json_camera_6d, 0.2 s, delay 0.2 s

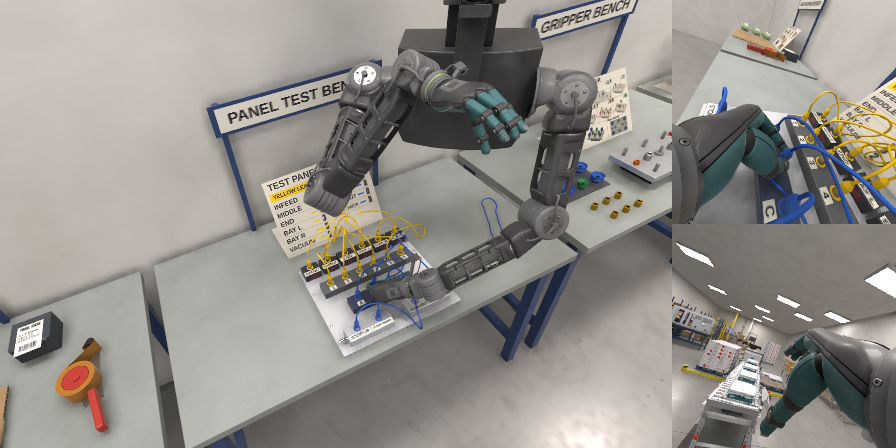R 275 -143 667, 52 86 -3, 6 -7 -100, 96, tips 15 -12 123, 21 106 124, 4 106 125, -13 107 122. L 125 192 1292, -23 -5 97, 89 -42 19, 0, tips 8 -38 123, 16 -59 125, 7 -45 63, -10 -43 56. Base. Camera 1109, -9 -73 -68
{"right": {"position": [0.275, -0.143, 0.667], "rotation": [0.854, -0.513, 0.086, 0.056, -0.074, -0.996], "gripper": 0.096, "thumb": [0.015, -0.012, 0.123], "index": [0.021, 0.106, 0.124], "middle": [0.004, 0.106, 0.125], "ring": [-0.013, 0.107, 0.122]}, "left": {"position": [0.125, 0.192, 1.292], "rotation": [-0.396, -0.907, -0.140, 0.888, -0.418, 0.190], "gripper": 0.000, "thumb": [0.008, -0.038, 0.123], "index": [0.016, -0.059, 0.125], "middle": [0.007, -0.045, 0.063], "ring": [-0.010, -0.043, 0.056]}, "base": [0.000, 0.000, 0.000]}

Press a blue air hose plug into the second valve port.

{"right": {"position": [0.275, -0.143, 0.667], "rotation": [0.854, -0.513, 0.087, 0.056, -0.074, -0.996], "gripper": 0.096, "thumb": [0.015, -0.012, 0.123], "index": [0.021, 0.106, 0.124], "middle": [0.004, 0.106, 0.125], "ring": [-0.013, 0.107, 0.122]}, "left": {"position": [0.122, 0.191, 1.289], "rotation": [-0.543, -0.828, -0.143, 0.832, -0.554, 0.046], "gripper": 0.000, "thumb": [0.017, -0.062, 0.113], "index": [0.020, -0.034, 0.114], "middle": [0.007, -0.045, 0.063], "ring": [-0.010, -0.043, 0.056]}, "base": [0.000, 0.000, 0.000]}
